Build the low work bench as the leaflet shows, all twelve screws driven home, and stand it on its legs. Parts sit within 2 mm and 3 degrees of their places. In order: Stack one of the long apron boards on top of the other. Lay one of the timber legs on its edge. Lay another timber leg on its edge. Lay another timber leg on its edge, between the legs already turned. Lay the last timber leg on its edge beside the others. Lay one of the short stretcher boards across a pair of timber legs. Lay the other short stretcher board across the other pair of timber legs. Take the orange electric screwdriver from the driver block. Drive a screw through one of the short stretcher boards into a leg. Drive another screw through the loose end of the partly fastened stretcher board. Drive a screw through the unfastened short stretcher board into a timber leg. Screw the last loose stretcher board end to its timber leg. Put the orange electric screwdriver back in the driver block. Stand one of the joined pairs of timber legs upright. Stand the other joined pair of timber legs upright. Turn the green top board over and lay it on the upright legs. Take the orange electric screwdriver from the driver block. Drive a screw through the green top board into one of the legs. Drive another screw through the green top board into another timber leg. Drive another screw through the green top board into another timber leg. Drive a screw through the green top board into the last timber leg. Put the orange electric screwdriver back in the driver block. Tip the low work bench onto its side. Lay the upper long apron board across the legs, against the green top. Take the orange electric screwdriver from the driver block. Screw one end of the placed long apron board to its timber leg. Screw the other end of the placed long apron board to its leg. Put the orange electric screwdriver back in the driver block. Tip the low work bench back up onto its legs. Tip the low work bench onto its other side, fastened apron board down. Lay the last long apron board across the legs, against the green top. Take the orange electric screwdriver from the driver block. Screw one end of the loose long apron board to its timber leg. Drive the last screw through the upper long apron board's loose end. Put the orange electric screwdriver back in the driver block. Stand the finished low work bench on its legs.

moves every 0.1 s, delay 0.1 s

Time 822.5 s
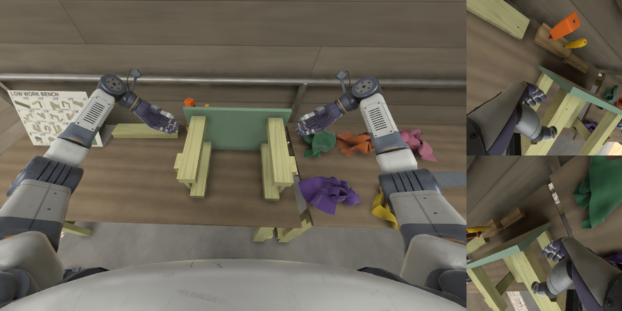C552 R566601372409533474519587546061t515509624i521585626m504585625r487586622l474583611e607586291 L438601373590532470517412455062t515491624i521415626m504415626r487414622l474419611e390580293 E500552

R506481492519481484500 L491481494519518516500
R505484491519481484500l500500499 L492485492519518516500
R503488489518481483500l499504499 L494488489518519516500l500500499
R503491488518481483500 L494491487518518515500l499496499
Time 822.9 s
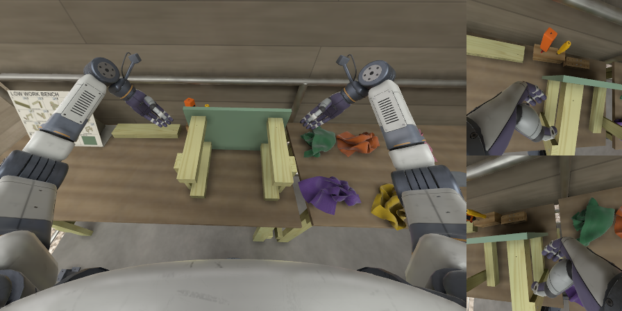C552 R570595368428560465520567572061t515509624i521585626m504585625r487586622l474582611e611582290 L433595370570560462520432429061t515491624i521415626m504415626r487414622l473416611e386573292 E500552

R502492487518481484500 L494491487519518515500
R501494485518481484500l500501499 L494492486519519516500
R500494485518481484500l500501499 L494493486519519516500l500499499
R500494485518481484500l500500499 L494494487518518515500l500499499
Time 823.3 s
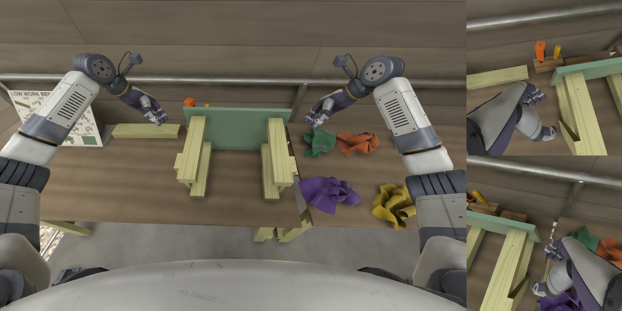C552 R571592362455583468511541590061t515509624i521585626m504585625r487586622l474584611e616580286 L430592365544583466511457410061t515491624i521415626m504415626r487414622l473414610e380571287 E500552

R501494486518481484500l499504499 L494495486518518515500l500500499
R501494486518481485500 L494495485518518516500l499496499
R501494486518482485500 L493494484518518516500
R501494486516484486500l499500499 L494495485516516514500
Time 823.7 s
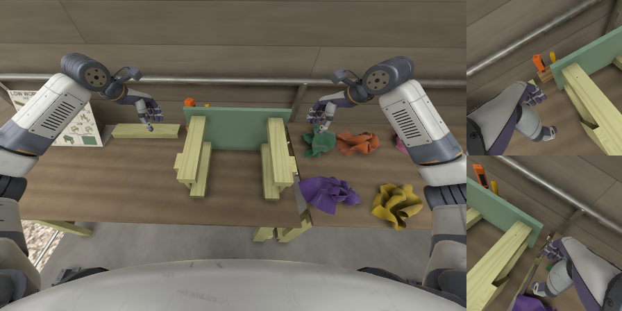C552 R572591357482597482492516598061t515509624i521585626m504585625r487586622l474585610e622578279 L427591360517597482494483402061t515491624i521415626m504415626r487414622l474416611e374569280 E500552

R501496488514486488500l499501499 L496495487514514511500l500499499
R501497492510489491500l500500499 L497497491510511508500l500499499
R500499494506493494500l499505498 L498498495507507505500l500500499
R500500497503496497500 Ll498496499
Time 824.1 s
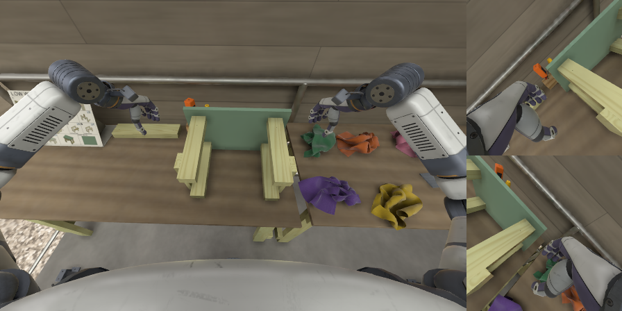C552 R573589353499600499476501597061t515509624i521585626m504585625r487586622l474582611e626577272 L424589356500600498477498403061t515491624i521415626m504415626r487414622l474417611e369567272 E500552

L500500500501501501500
Rl500500499
Rl499504499 Ll500500499
hold
